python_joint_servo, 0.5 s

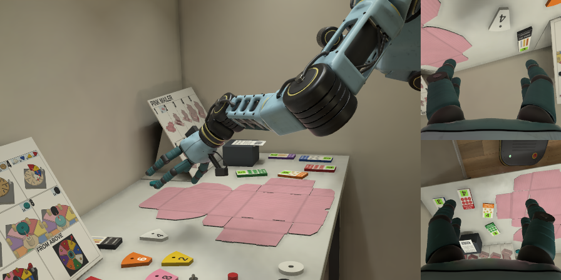R joints -13 43 8 136 49 -115 -63, 316 -314 1021, 0 0 -100, 0 100 0, 112, tips 19 -66 131, 19 66 131, -19 66 131, -19 -66 131. L joints 20 49 -47 106 11 -52 -48, 548 242 943, 71 -1 -70, 18 97 17, 112, tips 19 66 131, 19 -66 131, -19 -66 131, -19 66 131. Torso joints 841. Base. Camera -57 1260 1263, 44 -88 -20, -90 -44 -4
right.servo_j([-0.227, 0.746, 0.141, 2.374, 0.858, -2.010, -1.093])
right.gripper.move(0.112)
right.move_thumb(0.019, -0.066, 0.131)
right.move_index(0.019, 0.066, 0.131)
right.move_middle(-0.019, 0.066, 0.131)
right.move_ring(-0.019, -0.066, 0.131)
left.servo_j([0.341, 0.861, -0.821, 1.849, 0.190, -0.909, -0.830])
left.gripper.move(0.112)
left.move_thumb(0.019, 0.066, 0.131)
left.move_index(0.019, -0.066, 0.131)
left.move_middle(-0.019, -0.066, 0.131)
left.move_ring(-0.019, 0.066, 0.131)
torso.move(0.841)
base.move(0.000, 0.000, 0.000)

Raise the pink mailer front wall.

right.servo_j([-0.229, 0.745, 0.143, 2.375, 0.859, -2.011, -1.093])
left.servo_j([0.519, 0.790, -0.912, 1.778, 0.732, -1.393, -0.716])
